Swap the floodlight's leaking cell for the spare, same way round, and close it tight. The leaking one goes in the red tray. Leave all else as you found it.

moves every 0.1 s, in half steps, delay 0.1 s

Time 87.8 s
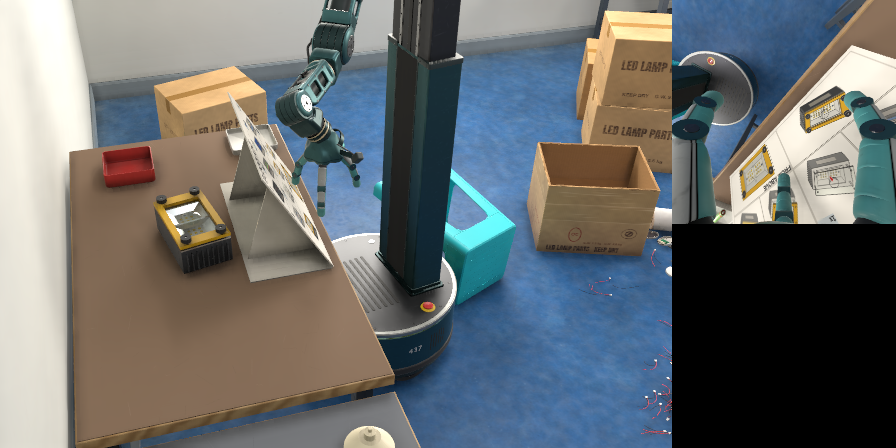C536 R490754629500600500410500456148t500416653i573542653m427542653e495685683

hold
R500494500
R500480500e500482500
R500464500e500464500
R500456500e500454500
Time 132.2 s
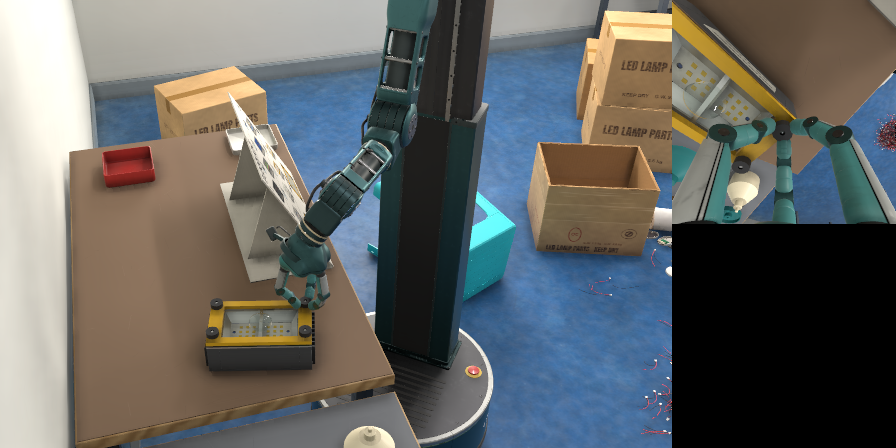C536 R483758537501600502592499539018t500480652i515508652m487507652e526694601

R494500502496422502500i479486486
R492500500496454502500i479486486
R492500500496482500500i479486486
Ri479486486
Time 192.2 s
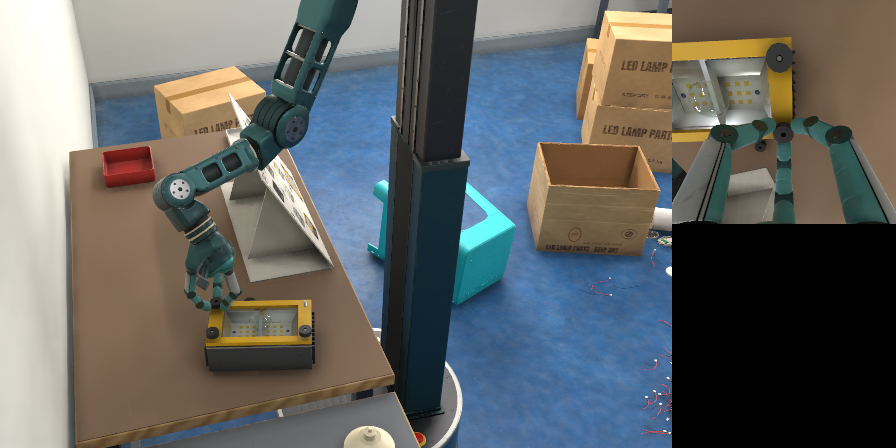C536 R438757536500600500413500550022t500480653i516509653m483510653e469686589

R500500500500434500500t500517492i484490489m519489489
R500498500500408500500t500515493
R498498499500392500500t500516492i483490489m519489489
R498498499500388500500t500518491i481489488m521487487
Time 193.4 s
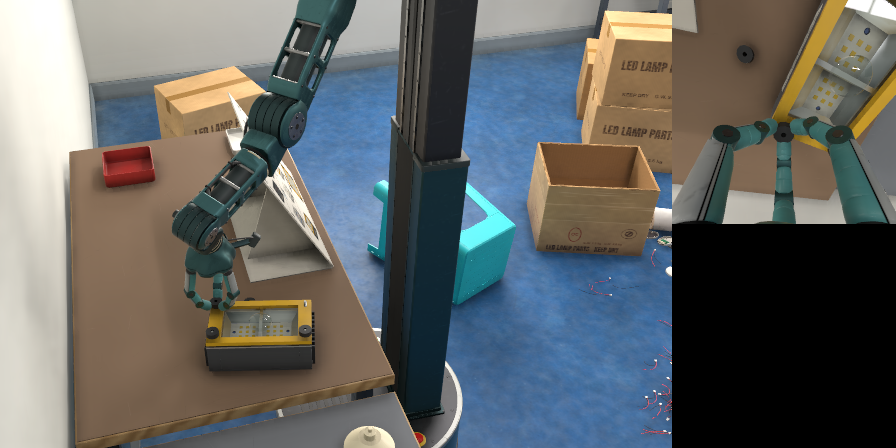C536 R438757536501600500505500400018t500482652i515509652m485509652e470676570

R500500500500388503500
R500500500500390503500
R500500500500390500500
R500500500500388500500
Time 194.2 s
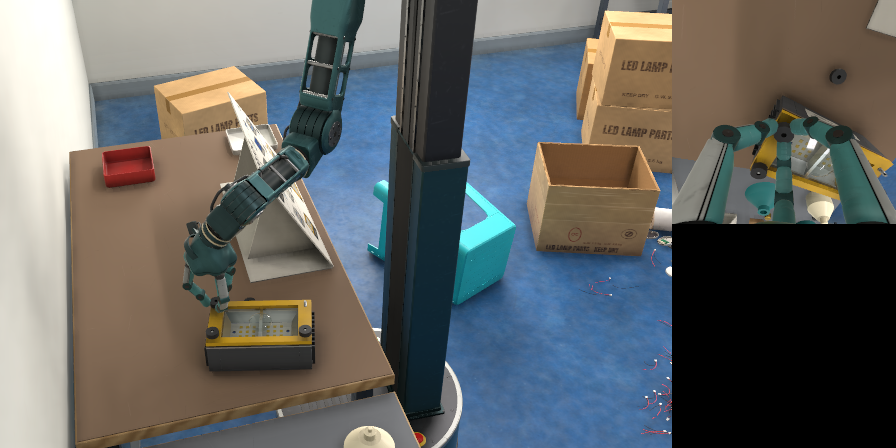C536 R438757536500600500600500509018t500483652i515509652m485509652e487693593

R500502500499402502500
R497502500499422502500
R497500500499452502500
R500496500
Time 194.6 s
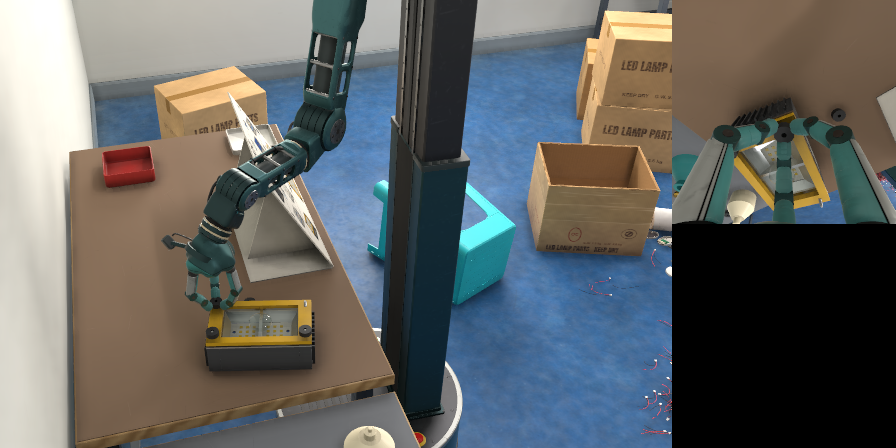C536 R438757536500600500575500567018t500483652i515509652m485509653e489695601

R500494500
R500492500t500515493i482489489m519488489
Rt500514493i484490490m517489490
Rm517489490
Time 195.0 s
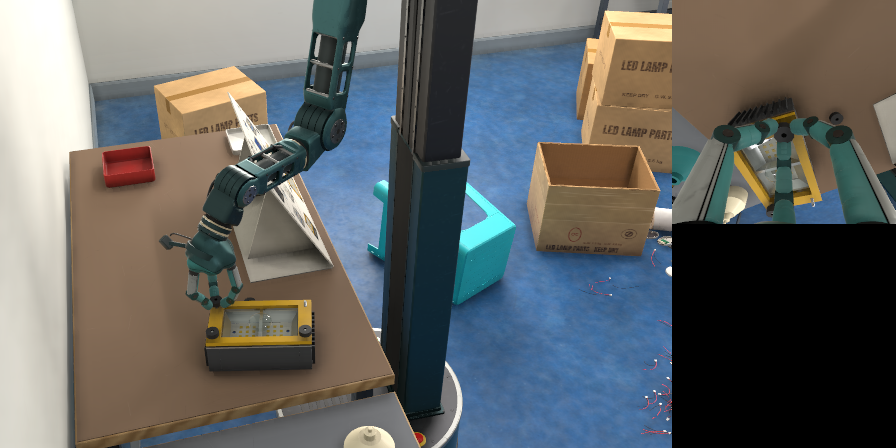C536 R438756536499600500572501569018t500483652i515509652m485509653e489695602

Rm518488490
Rm518488490
R500498500m518488490
R502480501m518488489
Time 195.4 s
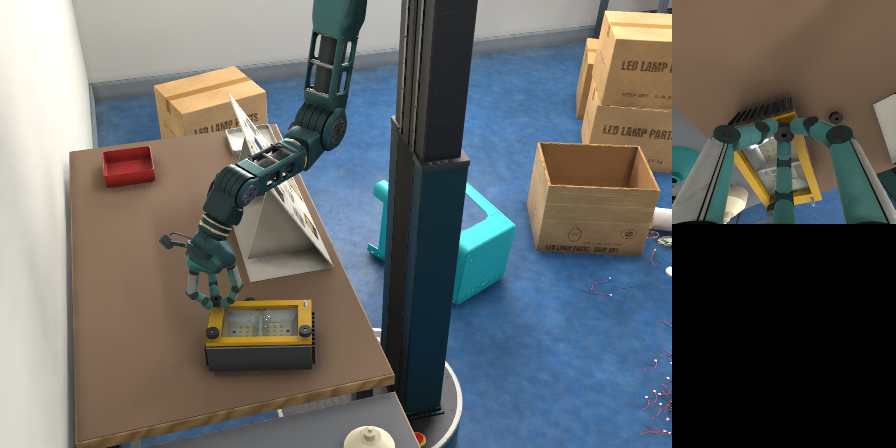C536 R438756536499600500572501569018t500483652i515509652m484509653e489695602

R506460505m518488489
R529456519m518488489
R559468536501504498500m518488490
R583502547501506498500t500516493i482489489m520487488
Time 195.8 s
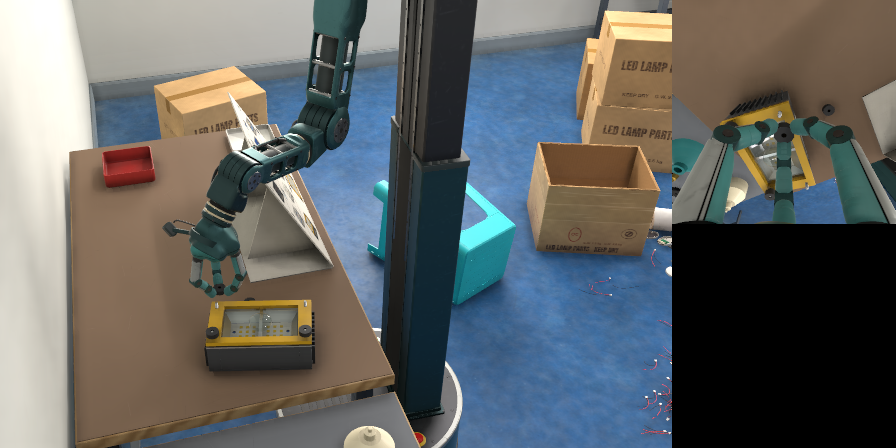C536 R442749538499600500572501569018t500483652i515509652m484509653e491696604

R592540552501506498500t500518491i479488487m523486486
R595564555501504498500i480488487m522486486
R594568556500504500500t500514493i484490490m518488489
R592568555500506500500m518488490
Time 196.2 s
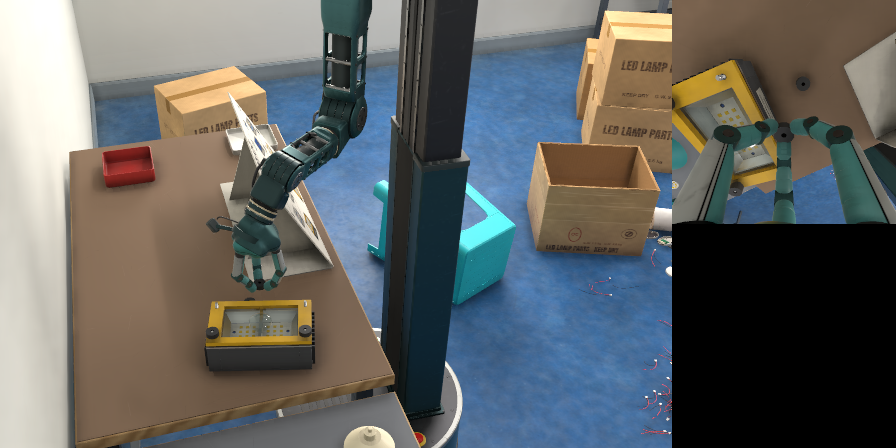C536 R461757549500600500575500566018t500483652i515509652m485509653e501698618

R592568555501506498500i484491491m518488490
R575566544500504497500m518488489
R553564530498504499500m518488489
R529552516m518488489
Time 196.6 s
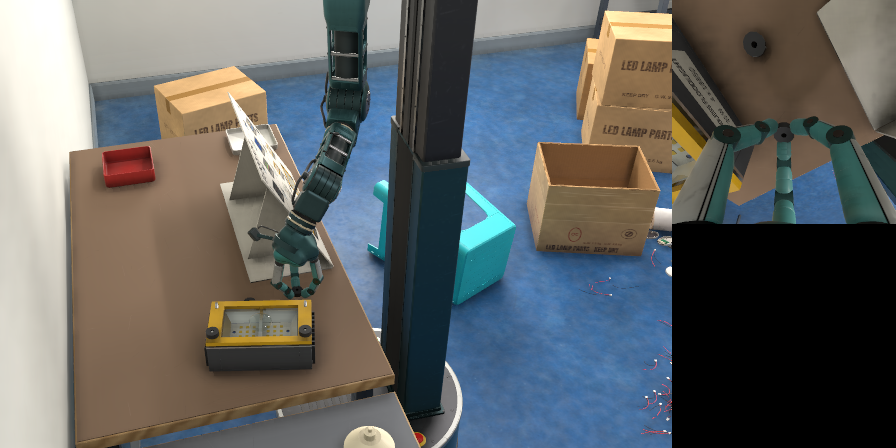C536 R478771559500600500577500564018t500483652i515509652m484509653e504697632

R512538505m518488489
R501520498m518488489
R498508499m518488489
Rm518488489
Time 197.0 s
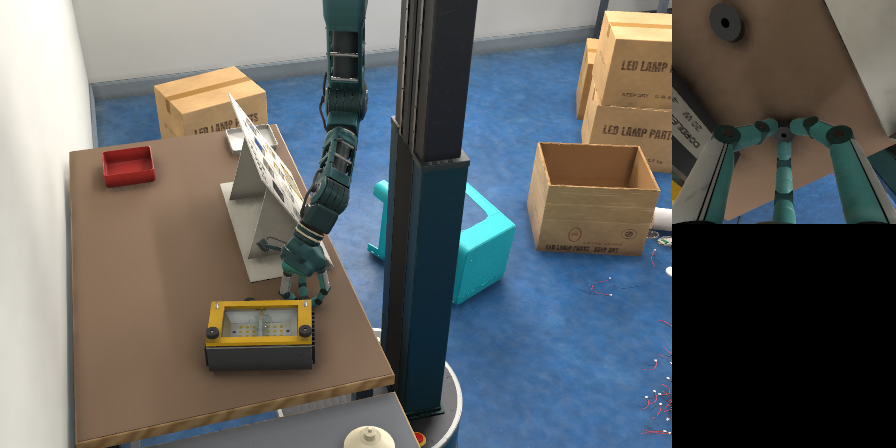C536 R480778560500600500578500563018t500483652i515509652m484509653e503697633

Rm518488489
Rt500512494i486492492m516490491
Rt500505498i494497497m507495497
Rt500499500i501500500m499500500
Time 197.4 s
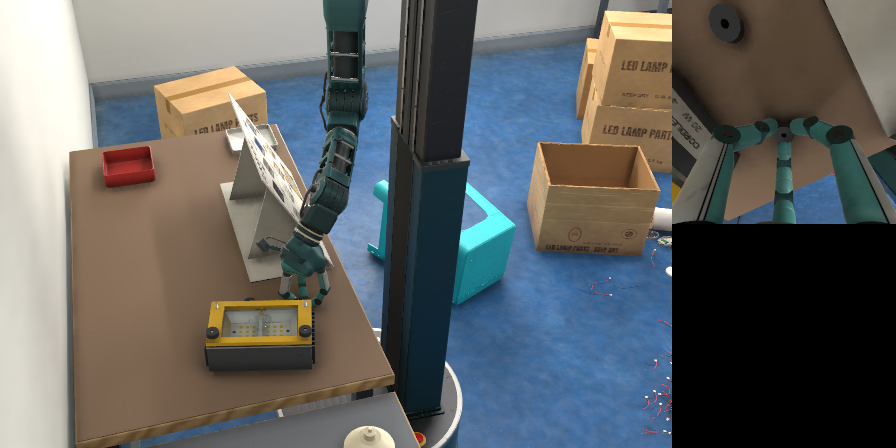C536 R480778560500600500578500563019t500483652i515509652m484509653e503697633

Rt500499500
Rt500499500i501501500m499501500
Rt500498500i501501500m498501500
Rt500496500i504502500m496502500
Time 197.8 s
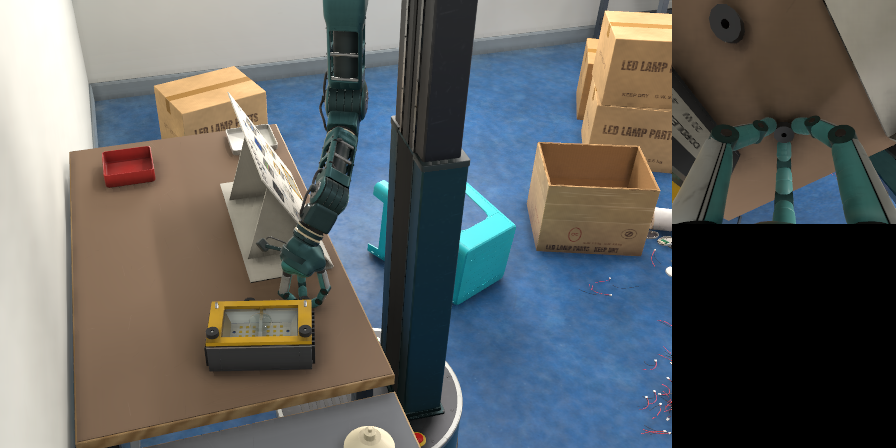C536 R480778560500600500578500563023t500480653i517510652m482510653e503697633

Rt500491499i508505500m492504499
Ri506504500
Rt500496500m496502499
R500498500
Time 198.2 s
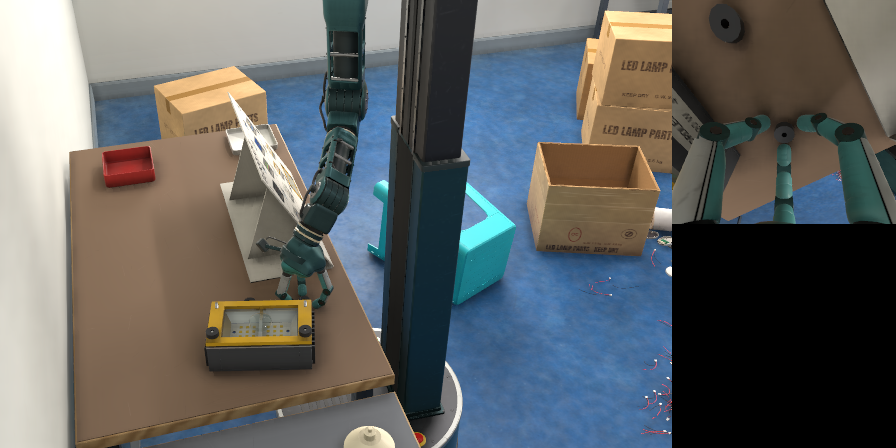C536 R480778560500600500578500563039t500472652i524514652m476514653e503697633

R498480499
R494458498500504500500
R464440491500518500500
R426434480500538500500
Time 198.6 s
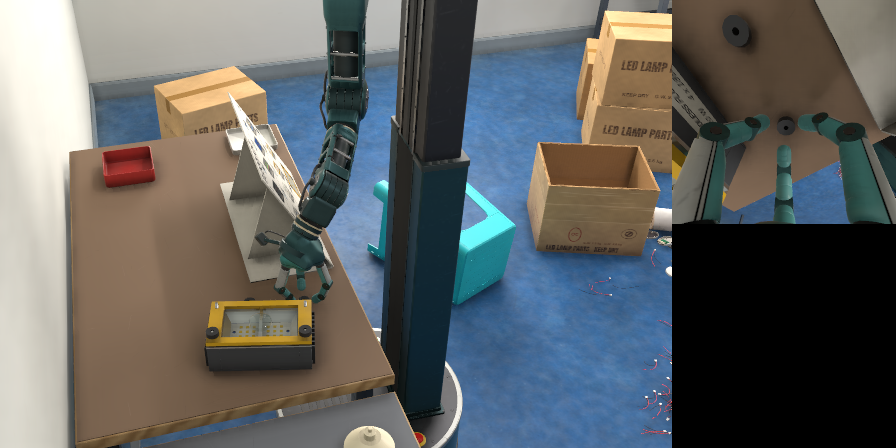C536 R479772560500600500579500561040t500472653i524514652m475514652e503697634

R399434471500552500500
R386434468499558502500
R383436463493568505500
R387438458485580509500
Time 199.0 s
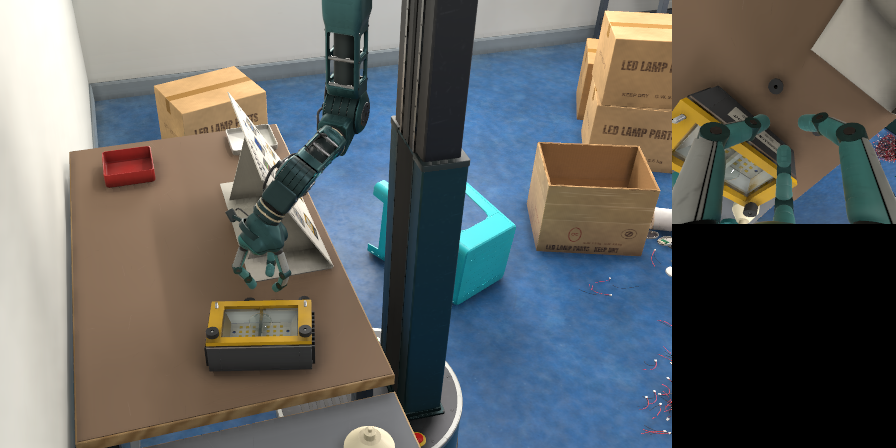C536 R458758554500600498596501528040t500472653i524514652m475514652e502698623

R412452456478596508500
R443468453475608505500
R474484450472612500500
R492494450467612496500
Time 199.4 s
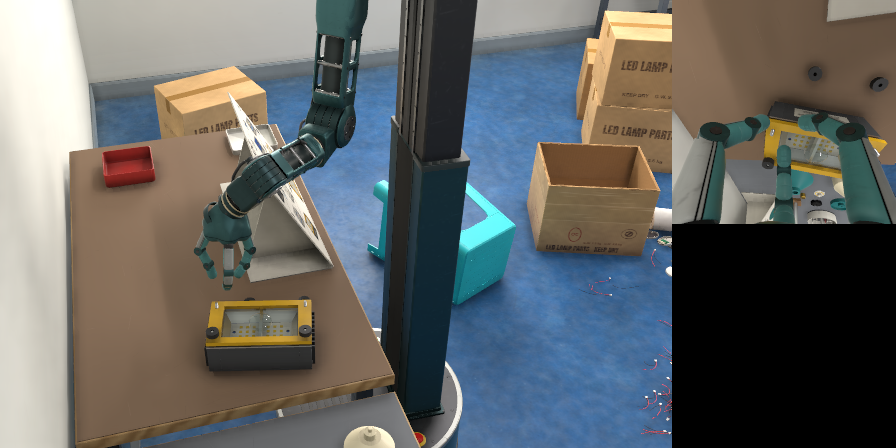C536 R442749544490598485591503458040t500472653i524514652m475514652e494697606

R501500452465612489500
R503500453461610484500
R503500453461608478500
R504500454460606473500
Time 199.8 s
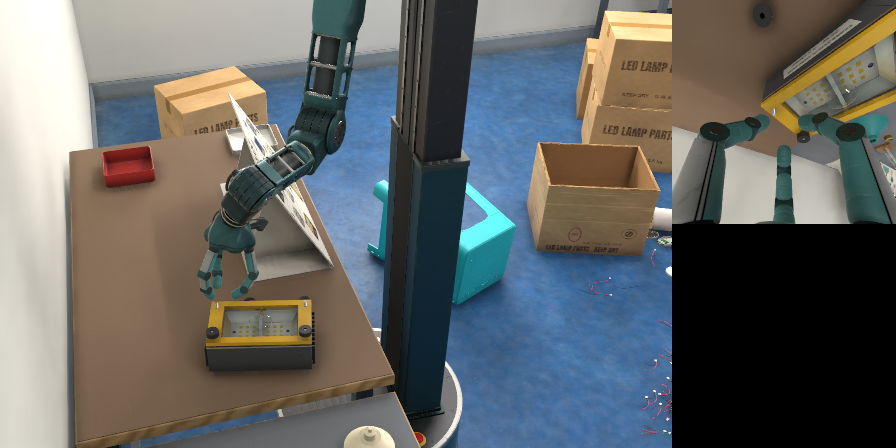C536 R442749534480594471532478408040t500472653i524514652m475514652e489694595

R521500453464604465500
R545502454468602458500
R580504460473594451500
R610506467477584450500
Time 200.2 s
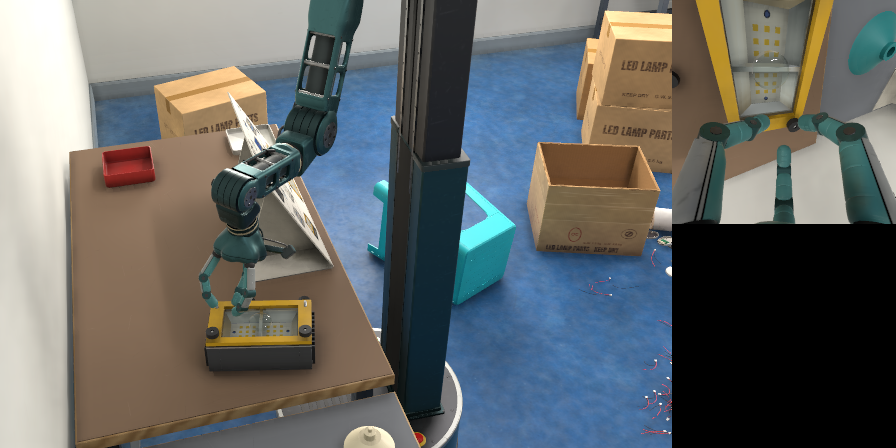C536 R448749524479591463455458421040t500472653i524514652m475514652e485691589

R627506472491572454500
R628506476508562455500
R604506477531548463500
R571506480549534473500
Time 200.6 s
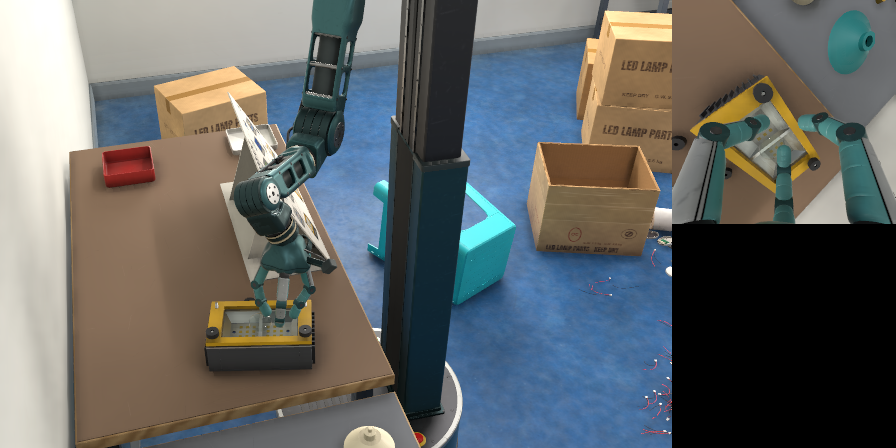C536 R474751519491595471413479456040t500472653i524514652m475514652e488692590

R544502482552522481500
R523500491533512488500
hold
hold
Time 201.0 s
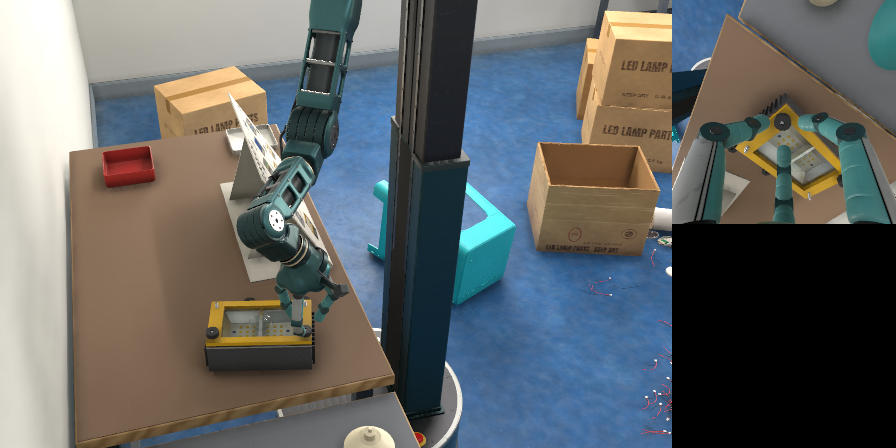C536 R482752516500600501406501466040t500472653i524514652m475514652e486683573

hold
hold
hold
R498502496
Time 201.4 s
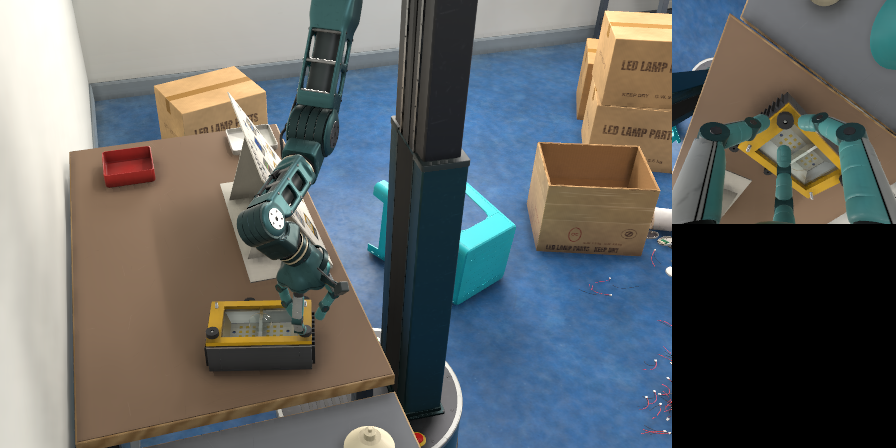C536 R483751517500600500406500466040t500472653i524514652m475514652e486683573

R497502497
hold
hold
hold
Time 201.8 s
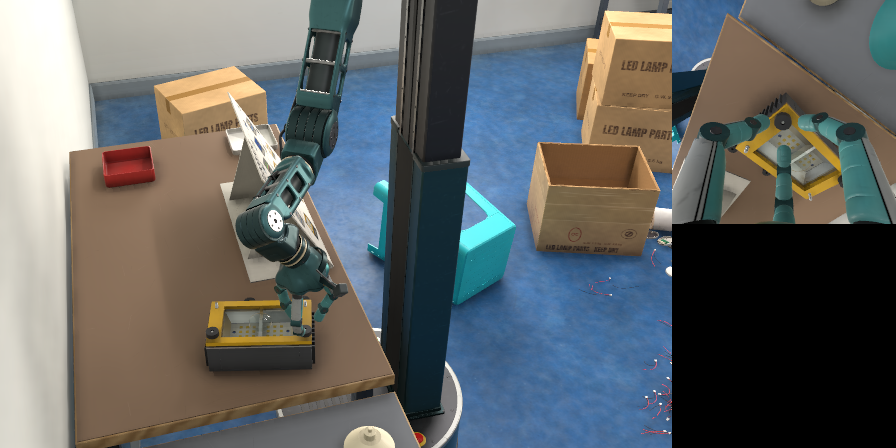C536 R482752517500600500406500466040t500472653i524514652m475514652e486683573

R501514498
R504530498
R503534500
R500526500
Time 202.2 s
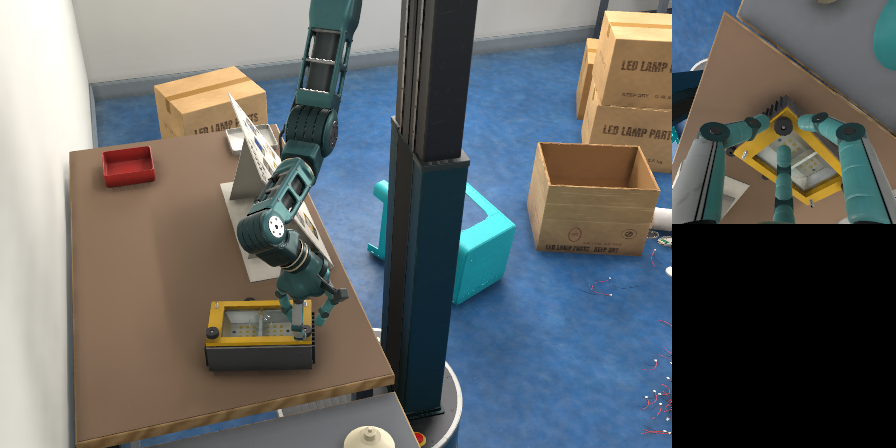C536 R483755517500600500406500466040t500472653i524514652m475514652e486682572

R500514500499500502500
hold
hold
hold
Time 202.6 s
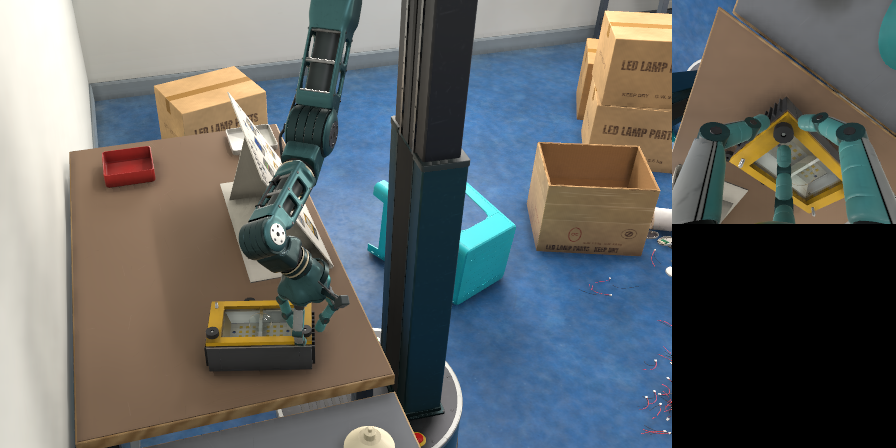C536 R483758517500600500406500466040t500472653i524514652m475514652e486682571

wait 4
Rt500505500i496498500m504498500
hold
Rt500505500m504498500
Rt500505500i496498500m504498500
